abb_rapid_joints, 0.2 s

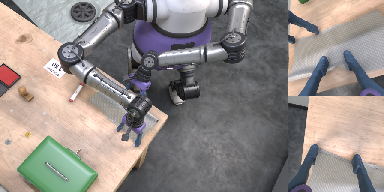R joints 93 49 -93 96 77 -91 -83, 548 -312 17, 17 -20 -96, -76 -65 0, 85. L joints 103 -23 -105 82 -117 56 67, 397 -287 23, 47 -46 -75, -77 -63 -10, 40. Torso joints 153. Camera 878 -371 1108, -41 12 -90, 16 98 6
T_ROB_R: MoveAbsJ [93.2,48.6,-92.9,96.3,77.0,-91.0,-83.2], vmax, fine, tool0;
T_ROB_R: g_MoveTo 85.4;
T_ROB_L: MoveAbsJ [102.7,-23.1,-104.6,81.9,-117.0,55.6,67.4], vmax, fine, tool0;
T_ROB_L: g_MoveTo 40.1;
Set_torso [152.5];

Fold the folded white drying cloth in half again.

T_ROB_R: MoveAbsJ [92.7,48.5,-93.3,95.8,76.7,-90.9,-82.6], vmax, fine, tool0;
T_ROB_R: g_MoveTo 85.2;
T_ROB_L: MoveAbsJ [102.6,-23.4,-105.0,81.4,-116.8,55.7,67.1], vmax, fine, tool0;
